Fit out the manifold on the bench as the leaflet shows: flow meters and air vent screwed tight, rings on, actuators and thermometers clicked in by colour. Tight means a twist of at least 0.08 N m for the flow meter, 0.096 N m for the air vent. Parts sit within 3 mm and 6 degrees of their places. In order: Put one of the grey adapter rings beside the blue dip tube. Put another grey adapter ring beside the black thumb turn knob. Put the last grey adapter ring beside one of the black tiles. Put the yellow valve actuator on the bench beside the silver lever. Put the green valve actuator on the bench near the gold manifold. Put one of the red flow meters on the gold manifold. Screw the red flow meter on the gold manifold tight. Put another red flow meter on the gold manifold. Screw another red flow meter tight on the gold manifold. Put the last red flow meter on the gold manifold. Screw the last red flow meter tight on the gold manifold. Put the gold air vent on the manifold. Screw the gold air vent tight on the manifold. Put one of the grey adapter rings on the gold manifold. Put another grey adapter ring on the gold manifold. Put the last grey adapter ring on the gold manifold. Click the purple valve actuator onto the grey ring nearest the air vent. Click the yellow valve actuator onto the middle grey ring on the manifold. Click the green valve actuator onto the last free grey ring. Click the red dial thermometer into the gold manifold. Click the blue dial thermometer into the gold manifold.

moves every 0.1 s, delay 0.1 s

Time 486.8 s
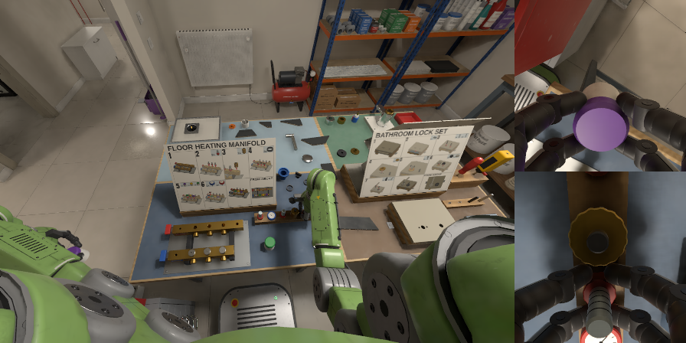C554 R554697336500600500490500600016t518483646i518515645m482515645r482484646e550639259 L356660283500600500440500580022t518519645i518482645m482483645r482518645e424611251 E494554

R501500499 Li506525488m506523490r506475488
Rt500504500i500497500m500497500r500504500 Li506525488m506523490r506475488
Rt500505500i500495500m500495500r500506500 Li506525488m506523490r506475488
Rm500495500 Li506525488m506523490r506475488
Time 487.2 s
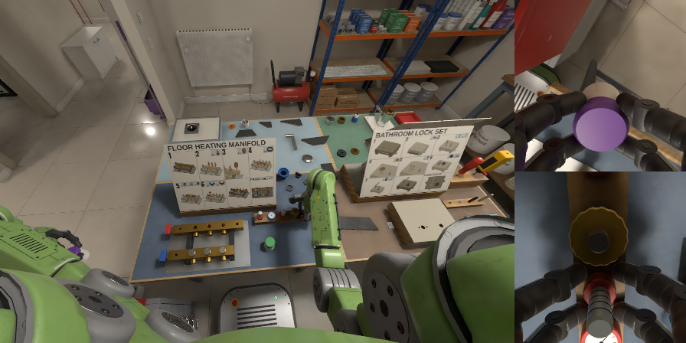C554 R554697336500600500490500600015t518485647i518515647m482516647r482485647e550640259 L356660283500600500440500580022t518519645i518482645m482483645r482518645e424611251 E494554

Rt500505500i500495500m500495500r500505500 Li506525488m506523490r506475488
Rt500505500i500495500m500495500r500506500 Li506525488m506523490r506475488
Rt500505500i500495500m500495500r500506500 Li506525488m506523490r506475488
Rt500505500i500495500m500495500r500506500 Li506525488m506523490r506475488
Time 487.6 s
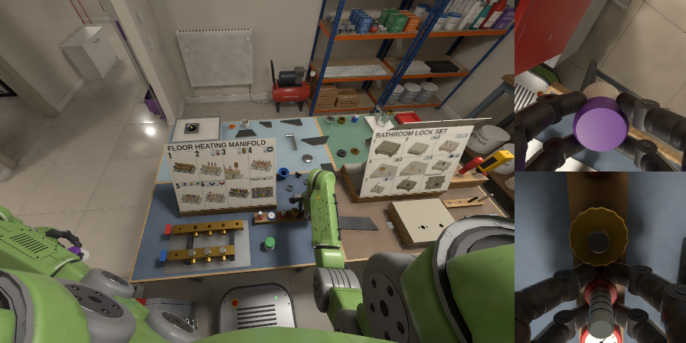C554 R554697336500600500490500600004t518490647i518510647m482510647r482491647e550640259 L356660283500600500440500580022t518519645i518482645m482483645r482518645e424611251 E494554

Rt500501500i500497500m500494500r500505500 Li506525488m506523490r506475488
R501495499t500503499i500495498m500495498r500505498 Li506525488m506523490r506475488
R501481499t500516491i500477487m500477487r500524486 Li506525488m506523490r506475488
R499466499500499500500t500528482i500462472m500463472r500538471 Li506525488m506523490r506475488
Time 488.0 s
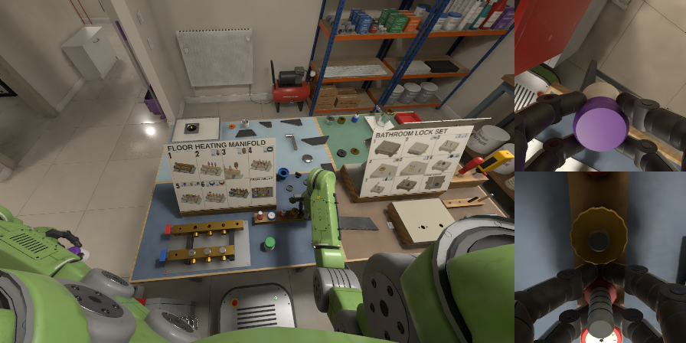C554 R554694336500600500490500600000t518493646i518507646m482506646r482494647e550639259 L356660283500600500440500580022t518519645i518482645m482483645r482518645e424611251 E494554

R492454498500497500500t500532477i500457464m500457463r500544462 Li506525488m506523490r506475488
R485453496499490500500i500458466m500458465r500543464 Li506525488m506523490r506475488
R481465496499475500500t500530479i500459467r500542465 Li506525488m506523490r506475488
R480481496499462500500m500459466 Li506525488m506523490r506475488
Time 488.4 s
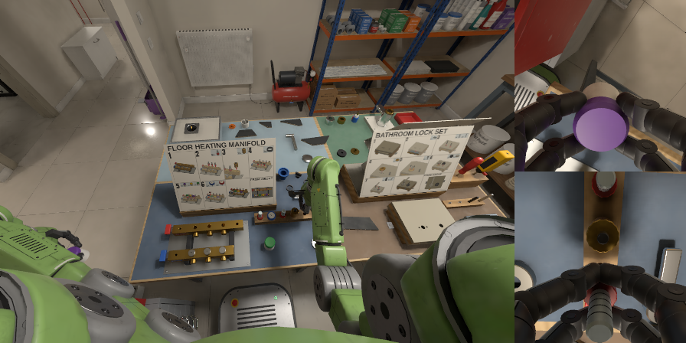C554 R549677335501600501474500596000t519496645i518505644m482505645r482496645e549634260 L356660283500600500440500580022t518519645i518482645m482483645r482518645e424611251 E494554

R479491495499457501500 Li506525488m506523490r506475488
R477494495499456501500 Li506525488m506523490r506475488
R474497495500455500500 Li506525488m506523490r506475488
R473498494500455500500 Li506525488m506523490r506475488
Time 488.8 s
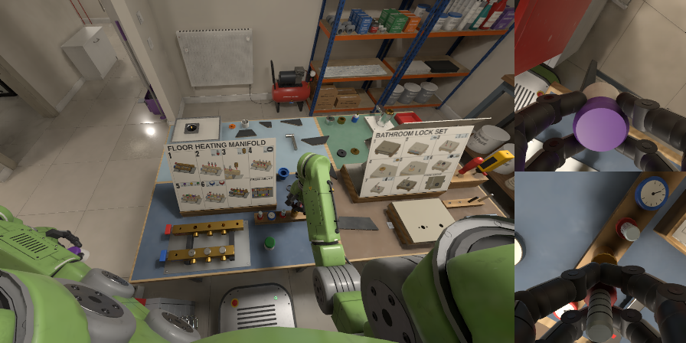C554 R539675334501600500422500562000t519496645i518505644m482505645r482496645e548631259 L356660283500600500440500580022t518519645i518482645m482483645r482518645e424611251 E494554

R472498494500456501500 Li506525488m506523489r506475488
R472499494500456501500 Li506525488m506523489r506475488
R472499494500456500500 Li506525488m506523490r506475488
R472498494500456500500 Li506525488m506523490r506475488
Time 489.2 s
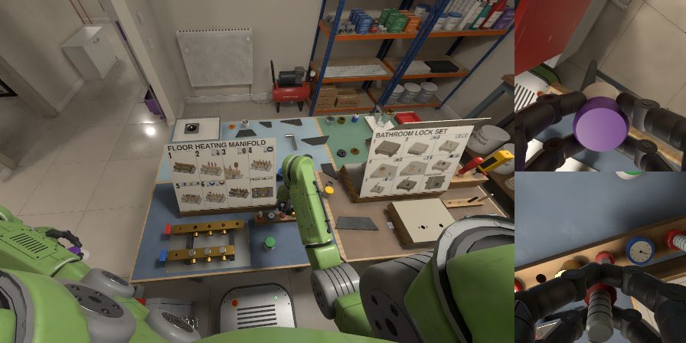C554 R527674331501600500400501504000t519496645i518505644m482505645r482496645e547629259 L356660283500600500440500580022t518519645i518482645m482483645r482518645e424611251 E494554

R473498494500456501500 Li506525488m506523490r506475488
R472499494500456501500 Li506525488m506523489r506475488
R472499494500456501500 Li506525488m506523489r506475488
R472498494500456500500 Li506525488m506523490r506475488
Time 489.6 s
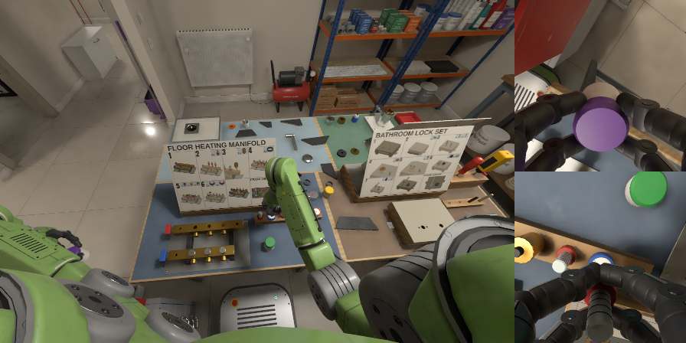C554 R515674329500600500417500444000t519496645i518505644m482505645r482496645e545627260 L356660283500600500440500580022t518519645i518482645m482483645r482518645e424611251 E494554

R473498494500456500500 Li506525488m506523490r506475488
R473498494500456501500 Li506525488m506523490r506475488
R472498494500456501500 Li506525488m506523489r506475488
R472498494500456501500 Li506525488m506523489r506475488
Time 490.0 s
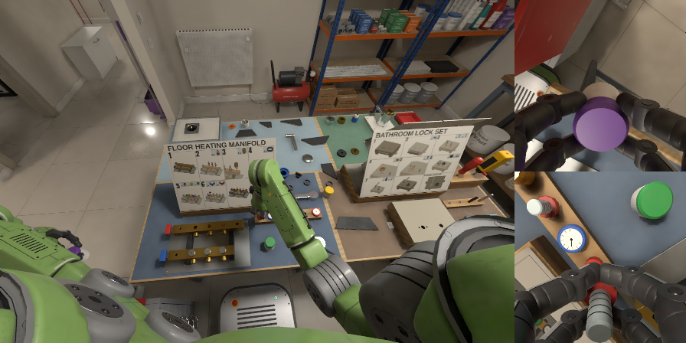C554 R503674327500600500467500406000t519496645i518505644m482505645r482496645e542624262 L356660283500600500440500580022t518519645i518482645m482483645r482518645e424611251 E494554

R472498494500455501500 Li506525488m506523490r506475488
R473499494500456501500 Li506525488m506523490r506475488
R472499494500456500500 Li506525488m506523490r506475488
R473498494500456500500 Li506525488m506523489r506475488
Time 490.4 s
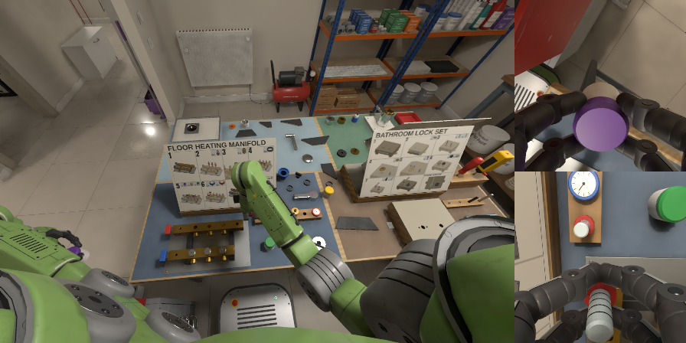C554 R491674325501600500529499404000t519496645i518505644m482505645r482496645e538621265 L356660283500600500440500580022t518519645i518482645m482483645r482518645e424611251 E494554

R472497494500456501500 Li506525488m506523489r506475488
R473498494500456501500 Li506525488m506523490r506475488
R472498494500455501500 Li506525488m506523490r506475488
R472498494500456501500 Li506525488m506523490r506475488
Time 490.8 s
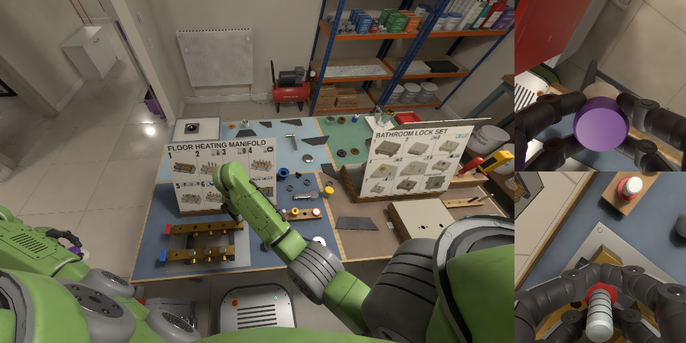C554 R479673322501600499580499440000t519496645i518505644m482505645r482496645e532618267 L356660283500600500440500580022t518519645i518482645m482483645r482518645e425611251 E494554

R472498494500456501500 Li506525488m506523489r506475488
R473498494500456501500 Li506525488m506523489r506475488
R473498495501456501500 Li506525489m506523490r506475488
R472498494500456501500 Li506525489m506523490r506475488
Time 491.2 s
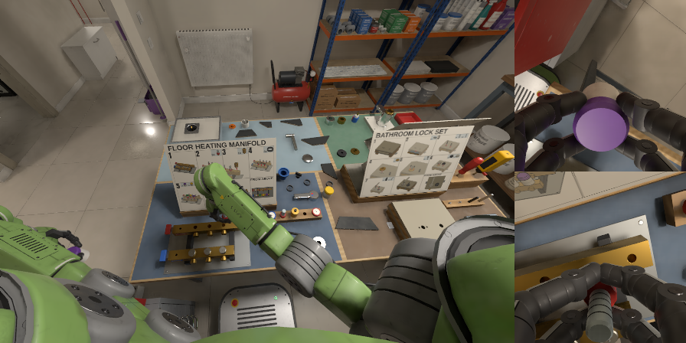C554 R467673320501600500600499499000t519496645i518505644m482505645r482496645e525615270 L356660283500600500440500580022t518519645i518482645m482483645r482518645e425611251 E494554

R472498494500455501500 Li506525488m506523490r506475488
R473498494500455501500 Li506525488m506523490r506475488
R473498494500456501500 Li506525488m506523490r506475488
R472497494500456501500 Li506525489m506523490r506475488
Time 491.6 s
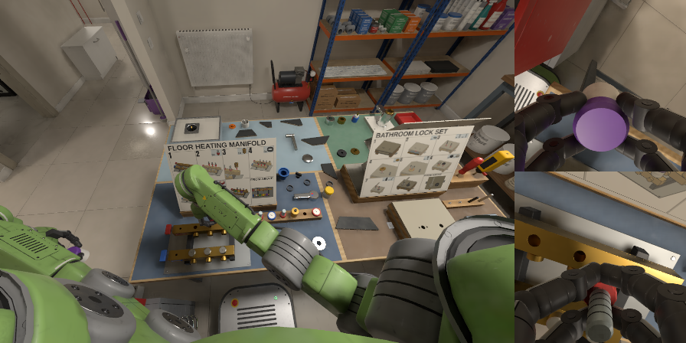C554 R455672318501600500580499559000t519496645i518505644m482505645r482496645e517611273 L356660283500600500440500580022t518519645i518482645m482483645r482518645e425611251 E494554

R473498494500456501500 Li506525489m506523490r506475488
R473498494500457501500e480484505 Li506525489m506523490r506475488e499501500
R475498494500460501500 Li506525488m506523490r506475488
R479498495500467501500 Li506525488m506523490r506475488
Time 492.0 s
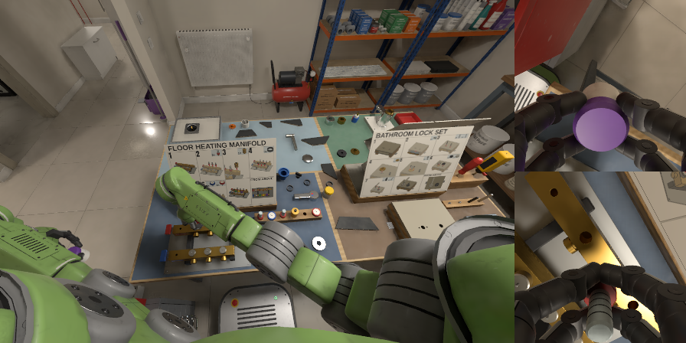C554 R444672316501600500532500595000t519496645i518505644m482505645r482496645e509606275 L356660283500600500440500580022t518519645i518482645m482483645r482518645e425612251 E494554

R489499497501481501500e491500502 Li506525489m506523490r506475488
Li506525489m506523490r506475488
R502499499500499501500t499529480i500460468m500459467r500541466 Li506525489m506523490r506475488
Rt499524485i500466476m500465475r500535474 Li506525488m506523490r506475488
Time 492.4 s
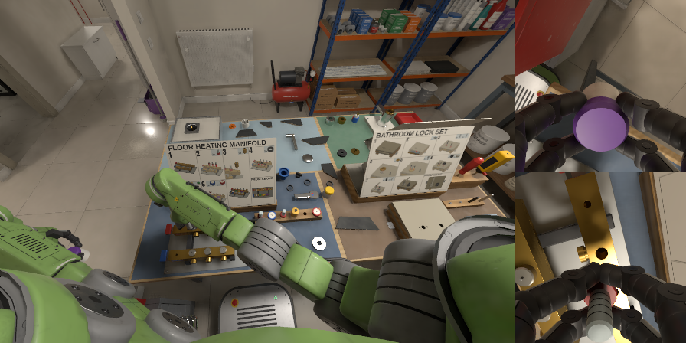C554 R441672315500600500515500599000t519496645i518505644m482505645r482496645e507605275 L356660283500600500440500580022t518519645i518482645m482483645r482518645e425611251 E494554

Rt499521488i500469480m500469480r500532479 Li506525489m506523490r506475488
R500502499 Li506525489m506523490r506475488
R496512501 Li506525489m506523490r506475488
R494521501 Li506525489m506523490r506475488
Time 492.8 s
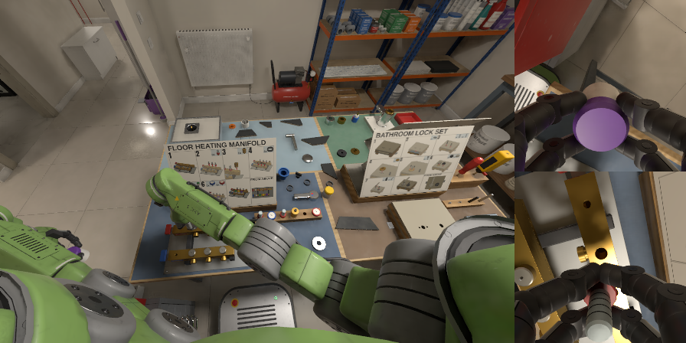C554 R440674316500600500515500599000t519495645i518505645m482505645r482496645e506605276 L356660283500600500440500580022t518519645i518482645m482483645r482518645e425612251 E494554

R496525501t500522486i500468478m500467478r500533477 Li506525489m506523490r506475488
R498523500t500525483i500464474m500464473r500537472 Li506525489m506523490r506475488
R500518500t499528481i500461470m500460469r500540468 Li506525489m506523490r506475488
R501513499t499530479i500459467m500458466r500542465 Li506525489m506523490r506475488
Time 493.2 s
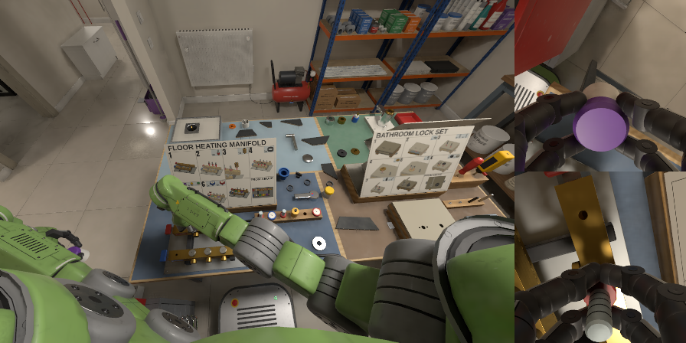C554 R438682316501600500515500599000t519496645i518505645m482505645r482496645e504608277 L356660283500600500440500580022t518519645i518482645m482483645r482518645e425612251 E494554

R502510499 Li506525489m506523490r506475488
R502509499 Li506525489m506523490r506475488
Li506525489m506523490r506475488
R502502499 Li506525489m506523490r506475488
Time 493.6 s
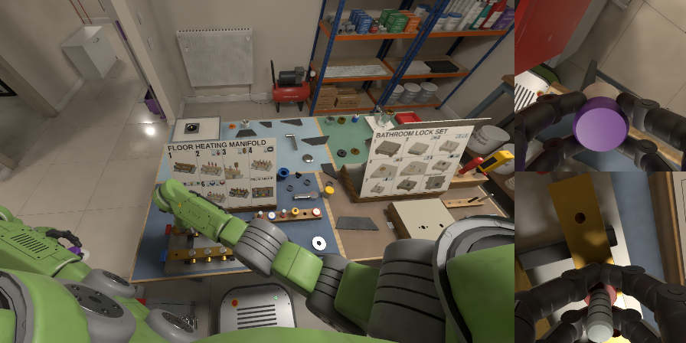C554 R438687316500600500515500599000t519496645i518505645m482505645r482496645e503610277 L356660283500600500440500580022t518519645i518482645m482483645r482518645e425612251 E494554

Li506525489m507523490r506475488
Li506525489m507523490r506475488
R502500499500507501500 Li506525489m507523490r506475488
R502500499500526501500 Li506525489m507523490r506475488
R502500499500544500500 Li506525489m507523490r506475488
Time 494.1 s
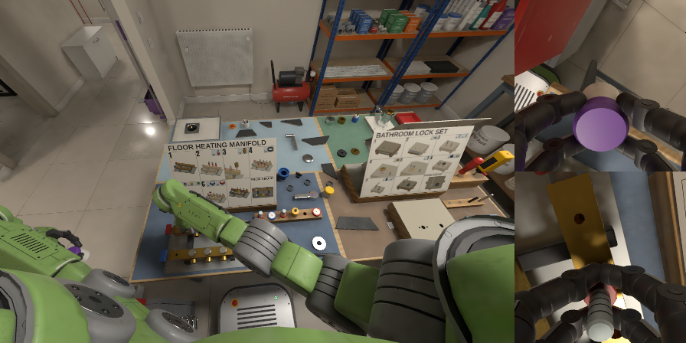C554 R438687316500600500522500597000t519496645i518505645m482505645r482496645e504611277 L356660283500600500440500580022t518519645i518482645m482483645r482518645e425612251 E494554

R502500499500553500500 Li506525489m507523490r506475488
R502500499500555500500 Li506525489m507523490r506475488
R502500499500555500500 Li506525489m507523490r506475488
R502500499500555500500 Li506525489m507523490r506475488
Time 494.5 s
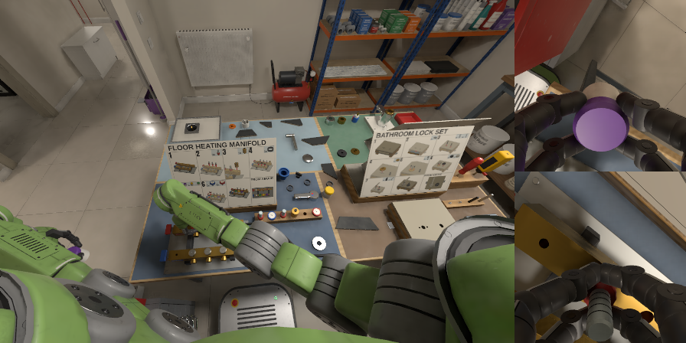C554 R438687316500600500582500557000t519496645i518505645m482505645r482496645e504614277 L356660283500600500440500580022t518519645i518482645m482483645r482518645e425612251 E494554

R502500499500555500500 Li506525489m507523490r506475488
R502500499500555500500 Li506525489m507523490r506475488
R502500499500554500500 Li506525489m507523490r506475488
R502501499500554500500 Li507525489m507523490r506475488
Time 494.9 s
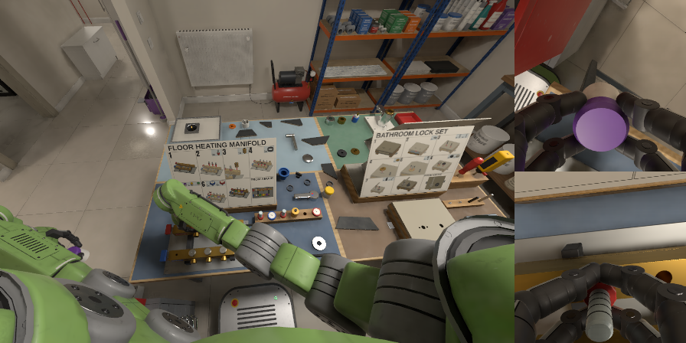C554 R438687316500600500598500482000t519496645i518505645m482505645r482496645e505616276 L356660283500600500440500580022t518519645i518482645m482483645r482518645e425612251 E494554

R502500499500555500500 Li507525489m507523490r506475488
R502500499500555500500 Li507525489m507523490r507475488
R502501499500554500500 Li507525489m507523490r507475488
R502500499500555499500 Li507525489m507523490r507475488
